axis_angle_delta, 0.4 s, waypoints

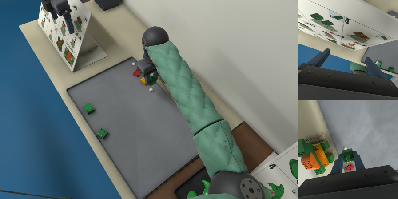R 796 70 890, -1 0 -100, -99 17 1, 30. L 671 465 996, 0 0 -100, 0 -100 0, 110. Camera 383 -284 1594, 41 35 -84, 71 -70 5

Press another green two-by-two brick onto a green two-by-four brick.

right position: 9.1 2.1 3.1; rotation: 0.15 -0.99 0.05 0.4; gripper: 2.1
left position: 0.0 0.0 0.0
